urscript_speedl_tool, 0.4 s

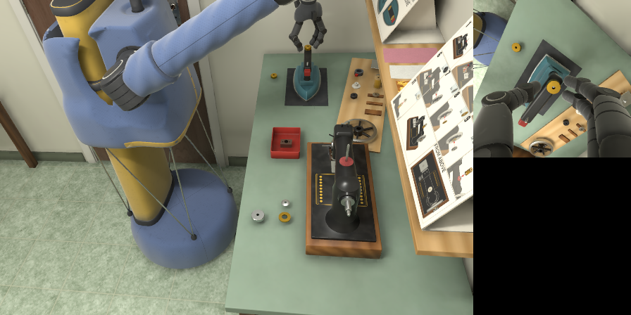R 203 864 1495, 0 100 0, 91 0 41, 40, tips 0 -32 177, 15 31 178, -15 30 178. Base. Camera 1801, -7 70 71, 100 9 0

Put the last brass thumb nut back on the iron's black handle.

speedl(in_tool([0.020, -0.038, -0.050, 0.00, -0.01, -1.02]), a=5)
rq_move(189)
set_thumb([0.000, 0.000, 0.000])
set_index([0.000, 0.000, 0.000])
set_middle([0.000, 0.000, 0.000])
set_base([0.000, 0.000, 0.000])
